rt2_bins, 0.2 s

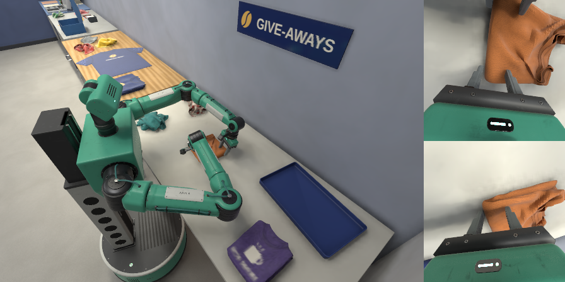R 465 22 40, 19 22 -96, -22 96 17, 50. L 594 53 37, -28 11 -95, -22 96 18, 50. Base. Camera 270 -779 950, 21 70 -69, 96 -29 0

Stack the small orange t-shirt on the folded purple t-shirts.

0 128 128 122 128 128 128 140 128 129 123 128 128 128 138 128 128 128
